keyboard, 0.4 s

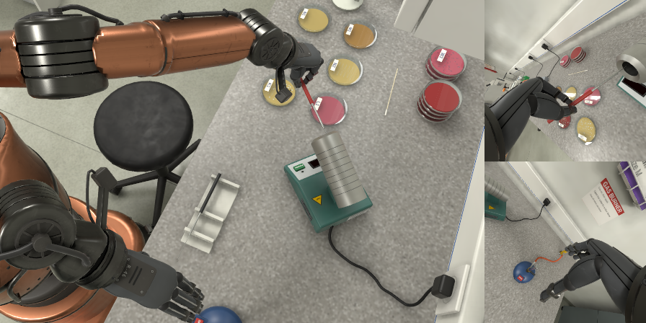R -96 610 84, 0 100 0, 91 0 -40, 81, tips 13 -10 103, 18 89 104, 3 90 105, -11 90 102. L 131 759 502, 1 100 2, -89 2 -46, 0, tips 13 -32 105, 13 -48 106, 5 -37 56, -9 -35 50. Camera 967, 1 92 39, 100 -1 0

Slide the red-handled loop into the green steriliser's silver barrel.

L> d18 f21 s42 k2 l1
